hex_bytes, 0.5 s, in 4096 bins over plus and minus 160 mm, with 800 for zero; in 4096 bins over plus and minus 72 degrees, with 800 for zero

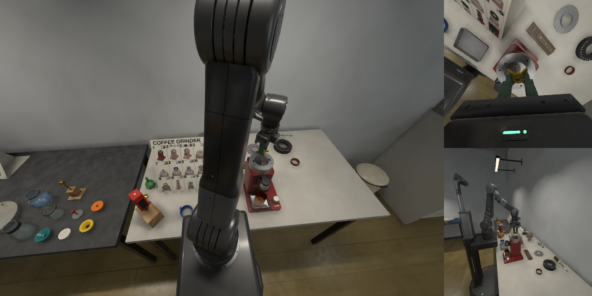R 182 522 484, 0 100 1, 63 0 78, 24. Base. Camera 816, 0 72 69, 100 0 0

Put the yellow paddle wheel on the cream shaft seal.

78E7A7939800800800CE3800800800
